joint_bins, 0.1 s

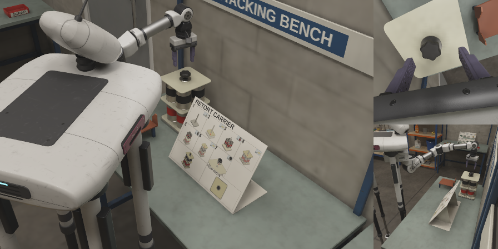R joints -27 108 84 63 77 103 96, 855 -68 1145, 0 0 -100, -72 70 0, 75. Torso joints 686. Base. Camera -739 -572 2040, 77 24 -60, 29 -96 0

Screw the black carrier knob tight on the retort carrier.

done
